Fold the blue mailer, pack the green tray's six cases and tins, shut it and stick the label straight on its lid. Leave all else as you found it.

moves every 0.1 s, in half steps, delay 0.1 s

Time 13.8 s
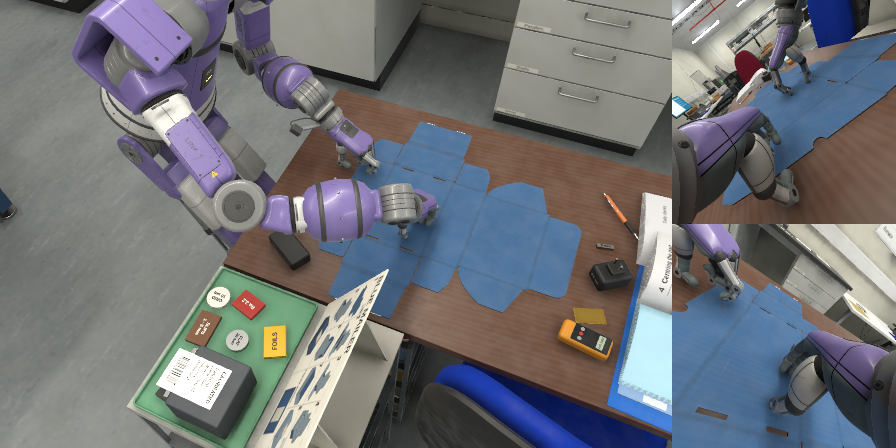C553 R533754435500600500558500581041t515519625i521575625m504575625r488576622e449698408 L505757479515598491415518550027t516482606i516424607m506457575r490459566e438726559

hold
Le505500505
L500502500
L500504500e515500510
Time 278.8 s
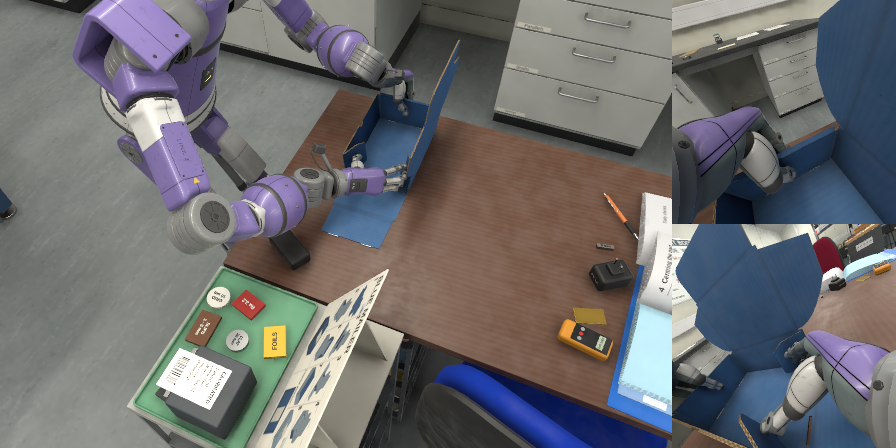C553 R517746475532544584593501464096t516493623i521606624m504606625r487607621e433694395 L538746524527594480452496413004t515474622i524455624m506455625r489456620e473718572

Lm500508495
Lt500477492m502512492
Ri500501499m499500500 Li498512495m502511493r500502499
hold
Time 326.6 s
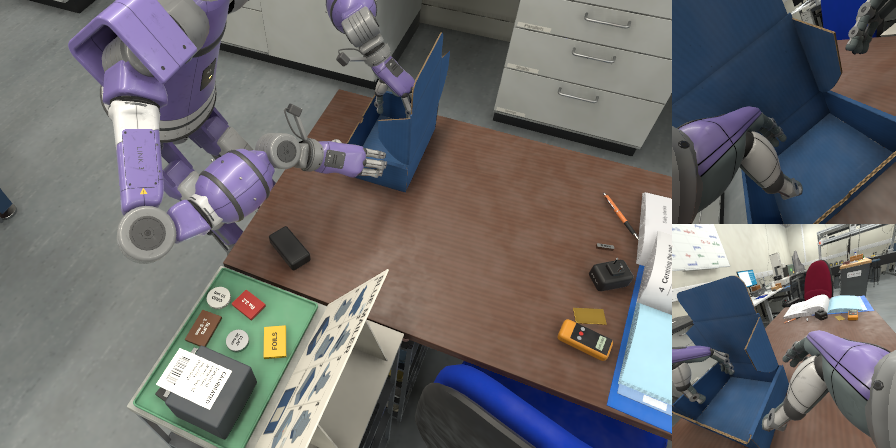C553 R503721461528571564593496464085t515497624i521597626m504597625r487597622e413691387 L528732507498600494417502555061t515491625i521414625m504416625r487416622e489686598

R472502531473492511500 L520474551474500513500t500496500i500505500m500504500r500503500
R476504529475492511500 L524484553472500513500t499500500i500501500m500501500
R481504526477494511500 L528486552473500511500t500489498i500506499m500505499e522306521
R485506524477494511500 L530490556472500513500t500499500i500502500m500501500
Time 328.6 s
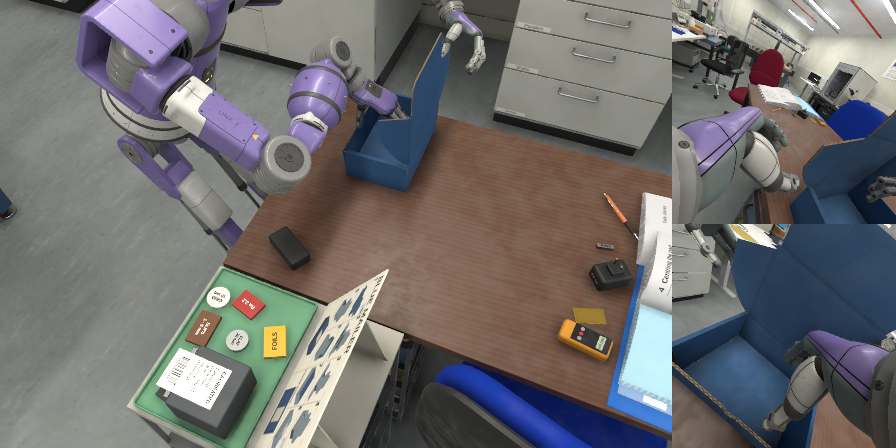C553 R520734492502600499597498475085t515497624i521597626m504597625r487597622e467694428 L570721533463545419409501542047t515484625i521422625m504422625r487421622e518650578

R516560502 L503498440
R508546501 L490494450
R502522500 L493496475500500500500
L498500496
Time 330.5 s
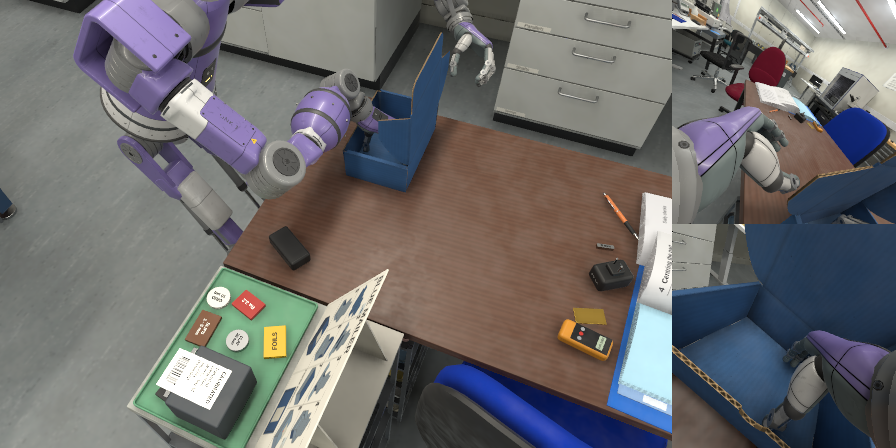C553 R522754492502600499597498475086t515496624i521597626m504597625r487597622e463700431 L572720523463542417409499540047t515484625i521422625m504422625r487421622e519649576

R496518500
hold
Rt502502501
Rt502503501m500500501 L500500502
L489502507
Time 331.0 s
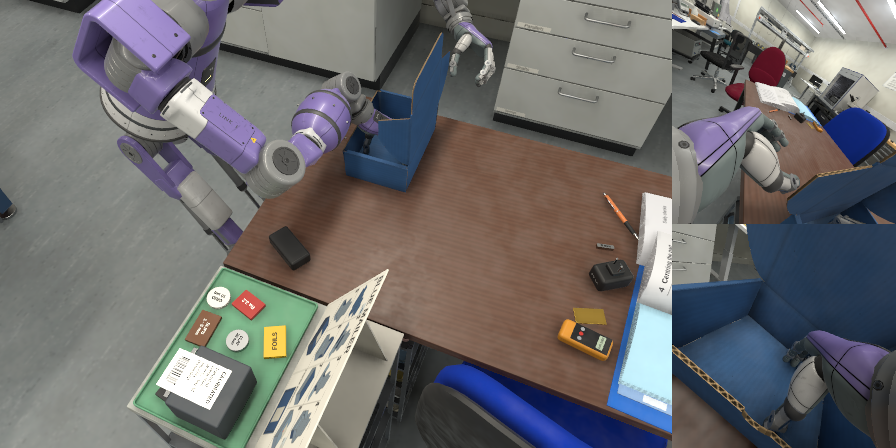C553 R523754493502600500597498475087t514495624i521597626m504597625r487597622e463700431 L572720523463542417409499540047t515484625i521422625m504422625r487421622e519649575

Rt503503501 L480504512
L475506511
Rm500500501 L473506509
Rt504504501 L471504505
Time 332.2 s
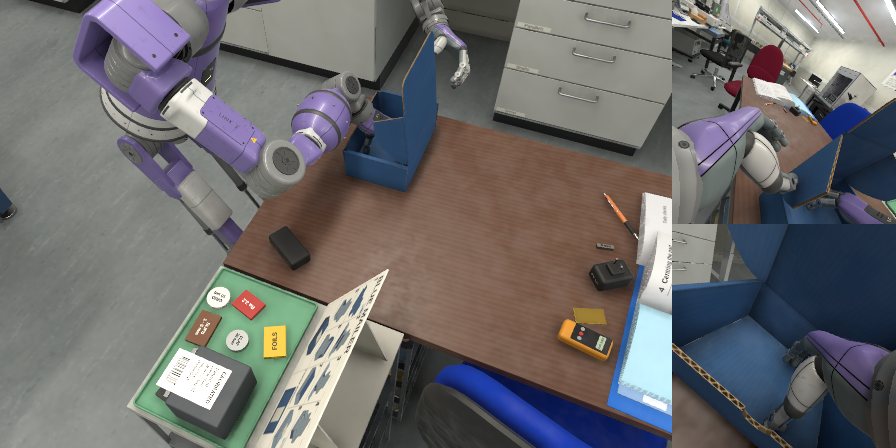C553 R522754493502600500597498476087t514496624i521597626m504597625r487597622e463700431 L556722523463542417408499540045t514482624i521422625m504422625r487421622e513644586

L485500474t502505501
L487502472t503505501
L489502475
Rt506506501 L494502483
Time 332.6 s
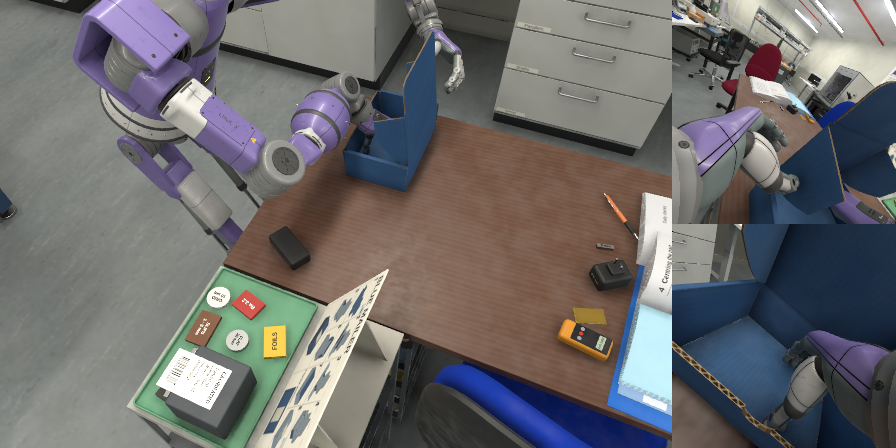C553 R522754492503600500597497476086t514496624i521597626m504597626r487597622e463700431 L552722519463542417409499540048t514485624i521422625m504422625r487421622e512644586

Rm501500500
hold
Lt501500500
L500502498t500498500i500503500m500503500r500503500
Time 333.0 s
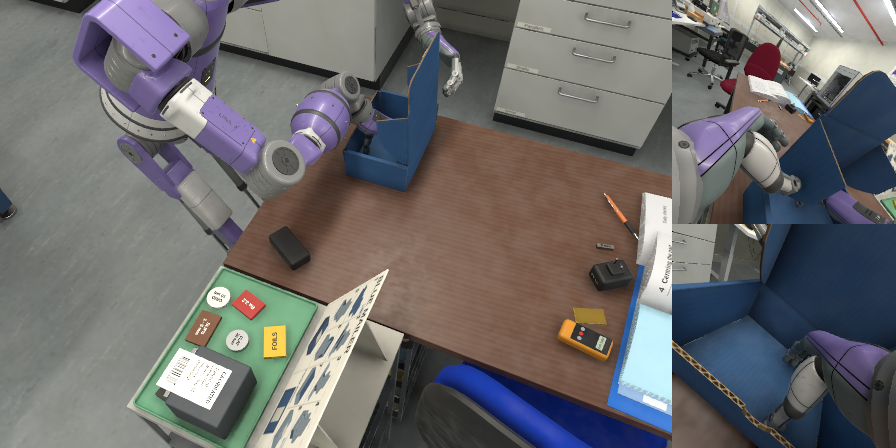C553 R522754492502600500597498476086t514496624i521597626m504597626r487597622e463700431 L551722517463542417409499541050t516487625i521422625m504422625r487421622e512644586

R498518500m500500501 L499500494t500494500i500504500m500504500r500505500
L497500488
Rt506507501 L498498486t500495500
Rm500499500 L496500485t500497499i500502500m500501500
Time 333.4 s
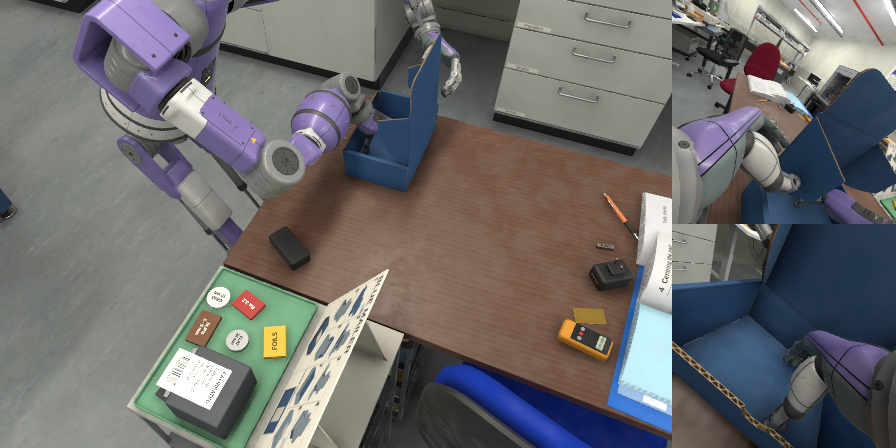C553 R522754492502600500597498476086t514496624i521597626m504597626r487597622e463700431 L551722515463542417409499541042t515483625i521426625m504426625r487426622e512644586

Rt507507501 L497500492t500492499i500504500m500502500
Lt500498500i500499500m501500500
Lt500499500i500499500m500499500
Li500498500m500499500
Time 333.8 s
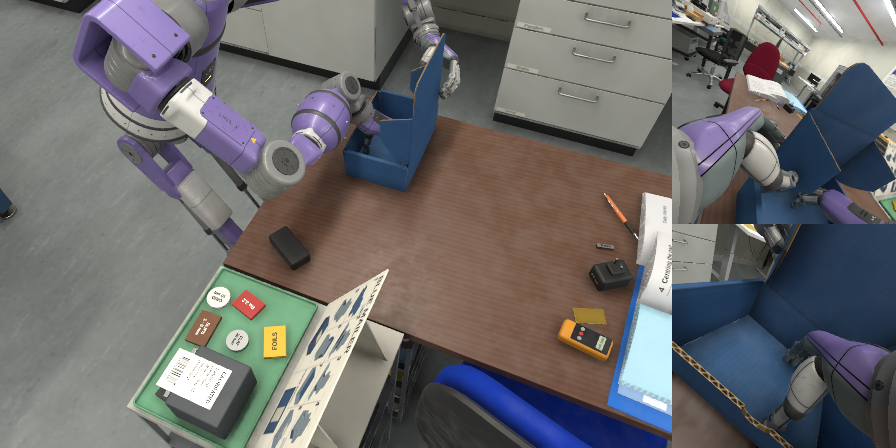C553 R522754492502600500597498476087t515496624i521597626m504598625r487597622e463700431 L550722514463542417409499540036t515478624i521429625m504427625r487426622e512643586

Lt500501500
Rt507508501 L500500498t500497500i500503500m500503500r500504500
L501500494t500491500i500509500m500509500r500510500
L501500490t501488500i500512500m500512500r500512500
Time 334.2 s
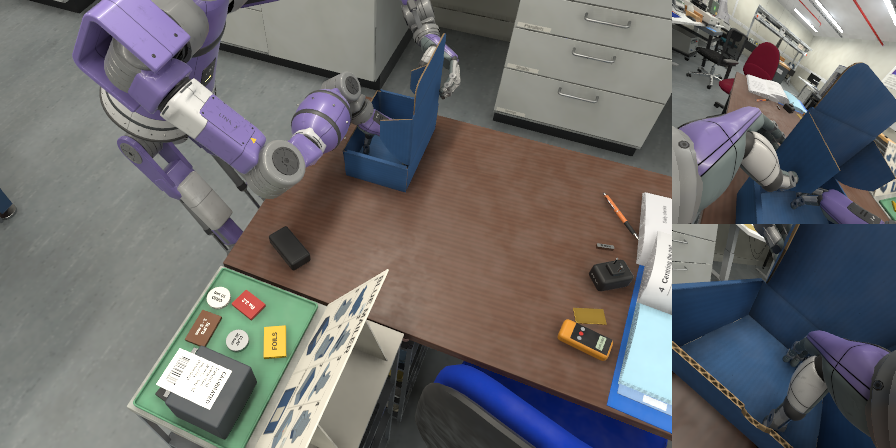C553 R522754492502600500597498476087t515496624i521597626m504598625r487597622e463700431 L550722514463542417409499540036t514479624i521428625m504428625r487428622e512643587

L501500488t501499500i500501500m500500499r500501499
Rm500498501 L499500488t502489497i500503498m500499499r500502499
L499500488t503479492i499508496m500501497r500500499
L501500488t503482494i499508497r500503499e505496491
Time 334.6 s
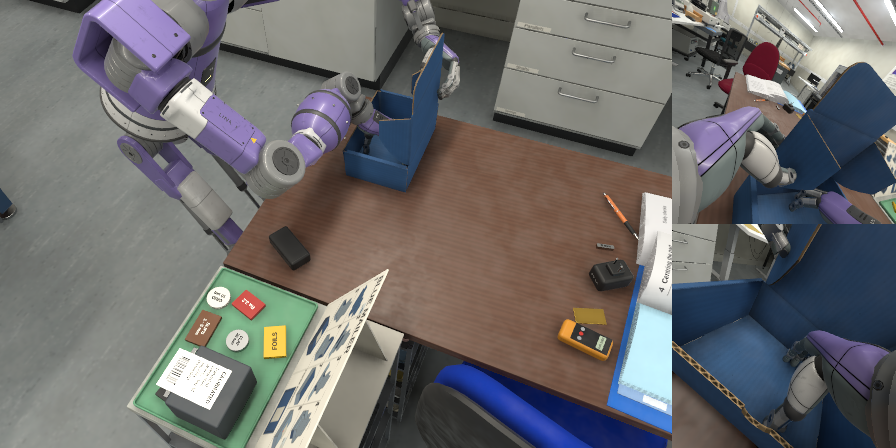C553 R522754492502600500597498476087t515496624i521597626m504598625r487597622e463700431 L550721512463542417409499540027t514474624i521433625m504432625r487433622e513643586

Rt508509502 L503498490t502485496i500511498m500506499r501504499
L505498491t501492498i500511497
L505500491t501492498i500512497m500505500
L505500491t501490497i500512496m500505499r500501500
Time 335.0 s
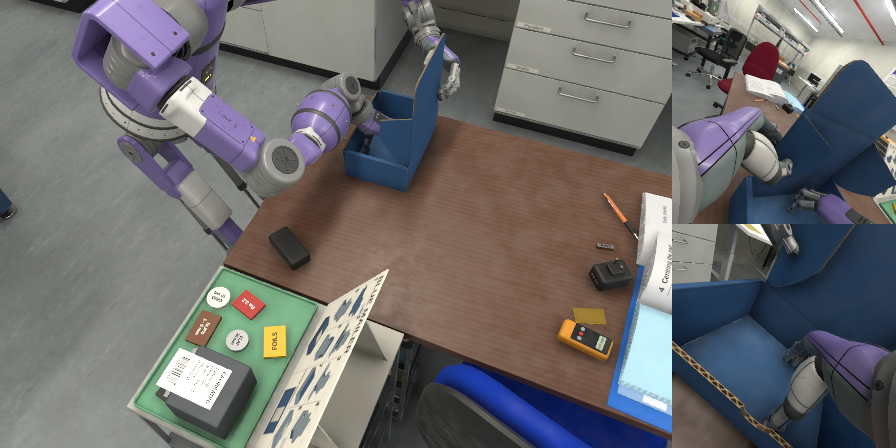C553 R522754492502600500597498476087t515496624i521597626m504597625r487597622e463699431 L550721510463542417408499540008t515461621i521439624m504437623r488436621e514643584

L505500491t502489496m500505499r500501500
L505500491t502487495i500509497
Rt507509502 L503500490t502485494i499511496m500504499r500502500
Rm500497501 Lt502487495i499510497r500501500
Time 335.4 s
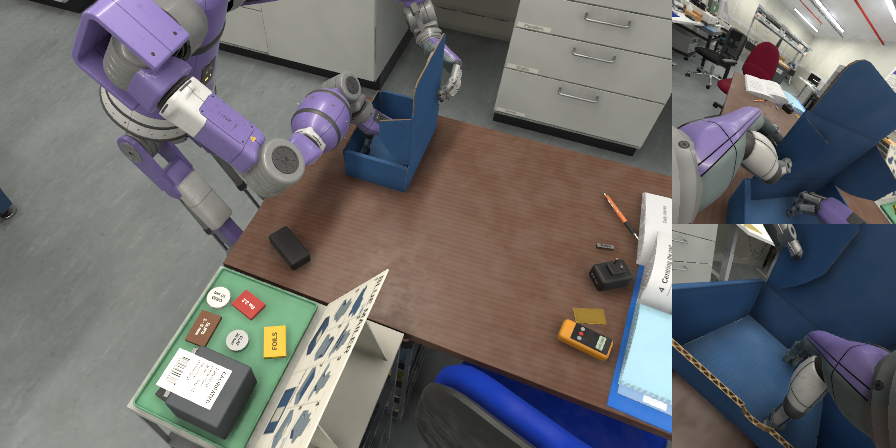C553 R522754492502600500597498476086t515497624i521597626m503598625r487597622e463699431 L551721509463542417408499540002t515459621i521443623m504441623r488438621e514643583

Rt507509501 Lt502490497
Rt504505501m501498501 Lt501492498i500509498
Rt501506501i500497501 L500500500t501495499i500505499m500502500
Rt500508501i500496501m501497500 L499498510t500498499i500501499m500501500
Rt500507501 L497498522t500500499i500499499m500499500r500499500
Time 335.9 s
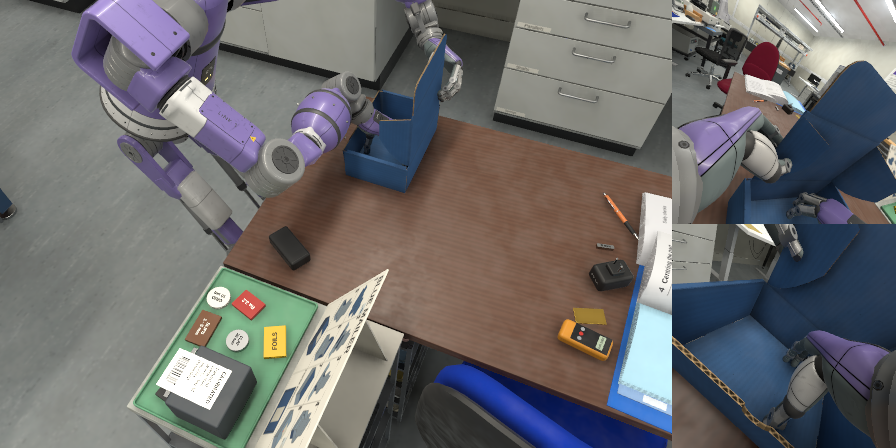C553 R523754492502600500597498476086t515497625i521596626m503598625r487597622e463699431 L552721509463542417408499540003t514460622i520443624m504442623r488439621e514643583

Rt501508501 L498496530t500501499i500499499m500498499r500498500
Rt501508501i500498500 L500498534t500501499i500499500m500498499r500497500
L500498534t501501499i500499500m500499499r500497500
Rt501507501i500499500 L500500532t501507501i500494500m500495500r500494500
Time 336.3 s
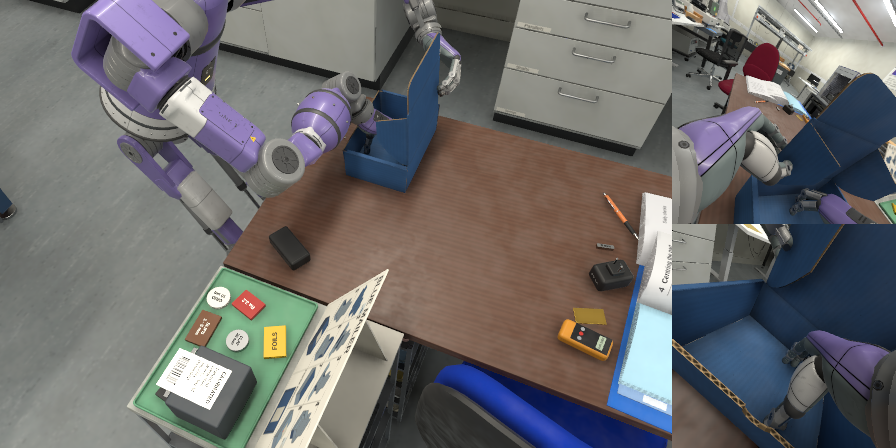C553 R523754492502600500597498475084t514497625i521593626m503597625r487597622e463699431 L551720515463542417408499540010t514463621i520439624m504437624r488436621e512642587

Rt501506501 L500502532t501518502i500485500m500489500r500489501
Rt501505501i500501500 L500502530t501522503i500478500m500483501r500485501
Rt501504501m501498501 L502500530i500480500m500487501
L503500529i500493501
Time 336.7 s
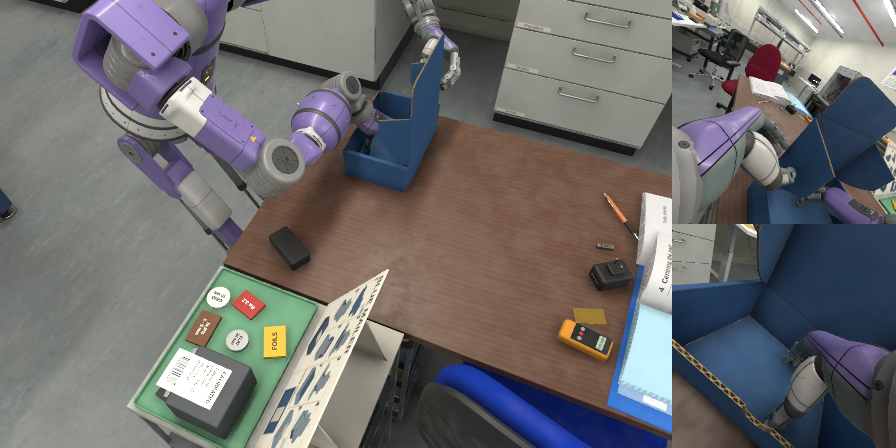C553 R523754493502600500597498475084t514497625i521593626m503597625r487597622e463699431 L551720520463542417408499540037t515477623i521425624m504427624r488426622e511642588

Rt501503501 L503502529i500502501
Rt501505501 L501502526i500505501
Rt501506501i500499500 L502502516t500501500
Rt501508501i500498500m501498500 L501502506
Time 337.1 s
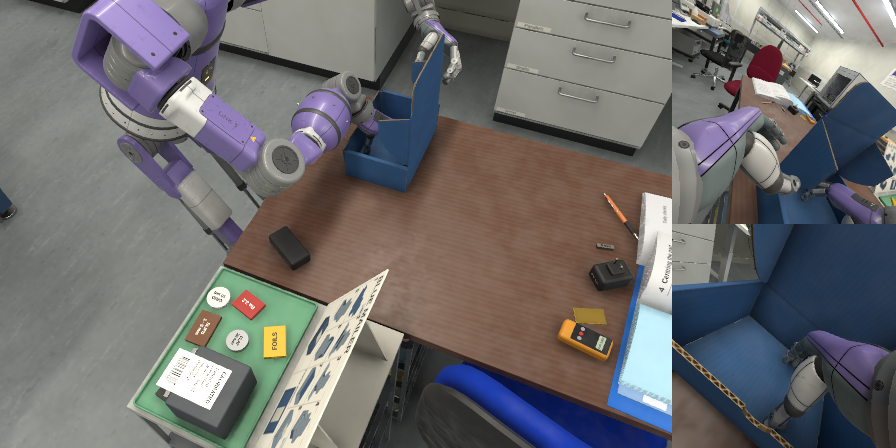C553 R523754492502600500597498475084t514496625i521594626m503597625r487597622e463699431 L551720526463542417408499540052t515486624i521418625m504420625r488419622e509642590

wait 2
Rt501507501
Rt501506501i500500499
Rt501505501i500501500
Rt501504501 L504502498
Rt501503500i500502500m500499500
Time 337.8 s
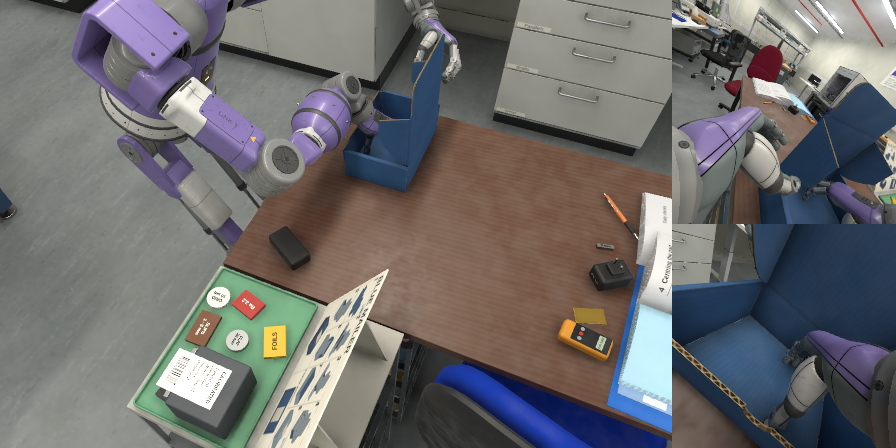C553 R523754493501600500597499475084t514497625i521594626m504597625r487597622e463699431 L551720527463542417409499540052t515486624i521419626m504420625r488419622e509642590

Rm500499501
L500500500
hold
R496514500t501503501
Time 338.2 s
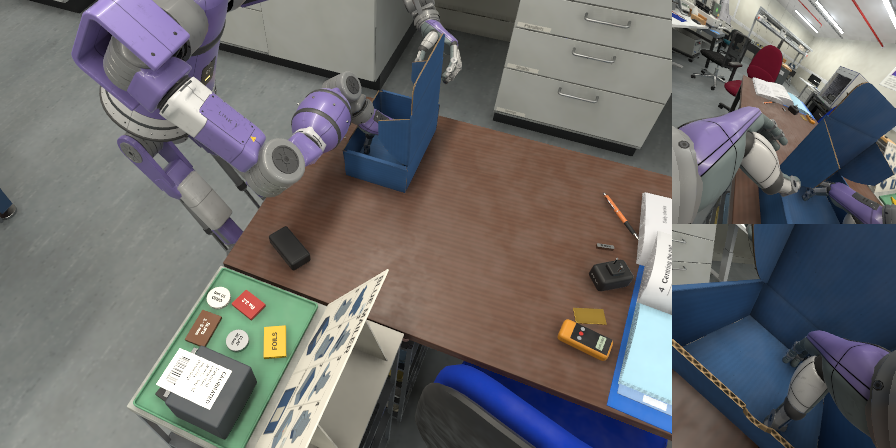C553 R523754493502600500597498475085t514496624i521595626m504597625r487597622e463699431 L551720527463542417409499540052t515486624i521419626m504420625r488419622e509642590

R496510500t502502501i500501500
R495508487
R496508469
R495508455498502500500
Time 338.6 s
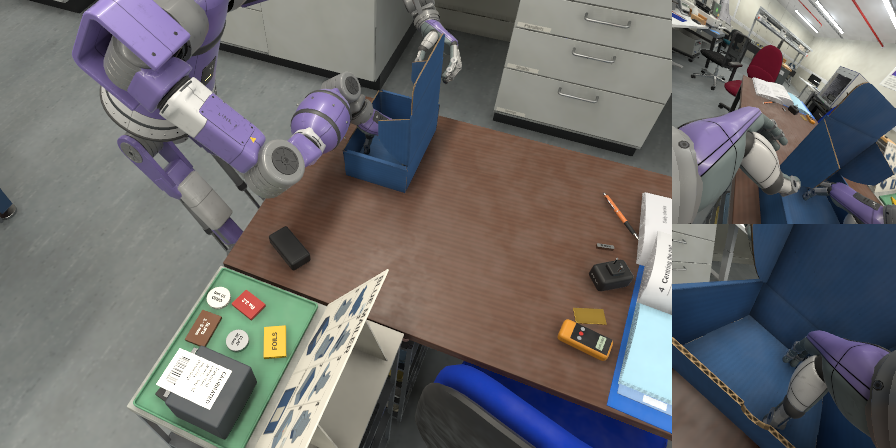C553 R522754492502600500597498476085t517497625i521596626m504597625r487597622e463699431 L551720527463542417409499540052t515486624i521419626m504420625r488419622e509642590

R496508449t497503500i500499500
R495508453t497504500
R495508453500502500500t497505500e488496462
R495508453t497504500
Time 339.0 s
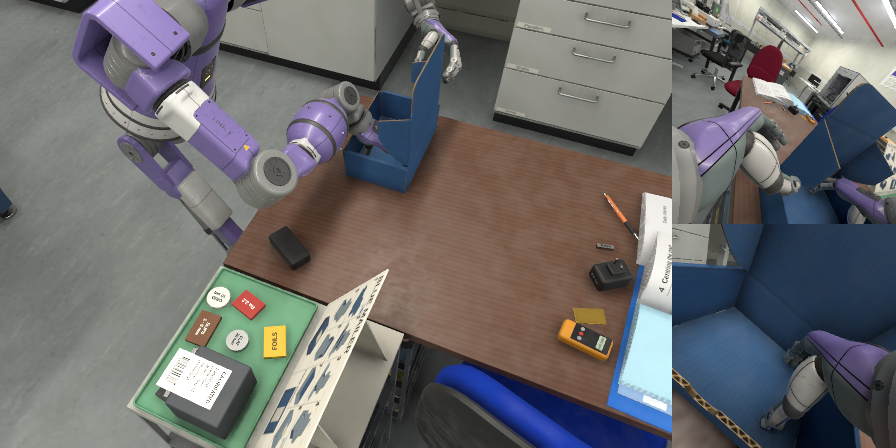C553 R521754482502600500597498475084t518497624i521595626m505596625r487597622e459699422 L551720527463542417409499540052t515486624i521419626m504420625r488419622e509642590

R494510449498502500500t497502500
R494510449498502500500i500501500
R494510449m499500500
R494510449498502500500t497501501
